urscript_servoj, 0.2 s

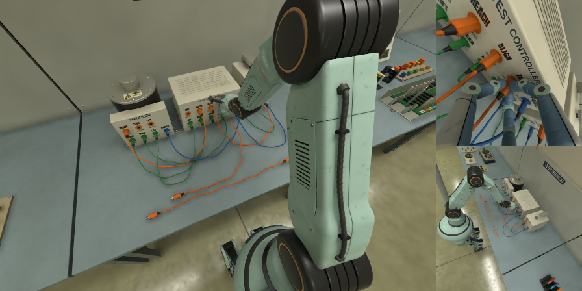R joints 9 25 119 -18 -22 73, 593 -67 125, 76 -1 -64, 31 -87 38, 10, tips 0 -16 145, 7 4 142, -14 7 146. Torso joints 280. Base. Head -22 55. Camera 37 183 670, 53 -22 -82, -38 -93 0
servoj([0.1522, 0.4334, 2.0768, -0.3219, -0.3840, 1.2727])
rq_move(237)
set_thumb([0.000, -0.016, 0.145])
set_index([0.007, 0.004, 0.142])
set_middle([-0.014, 0.007, 0.146])
set_torso([0.280])
set_base([0.000, 0.000, 0.0000])
set_head([-0.3850, 0.9612])

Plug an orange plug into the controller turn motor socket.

servoj([0.1486, 0.4483, 2.0553, -0.3187, -0.3782, 1.2726])
rq_move(255)
set_thumb([0.000, -0.003, 0.139])
set_index([0.000, -0.001, 0.138])
set_middle([0.003, -0.004, 0.135])
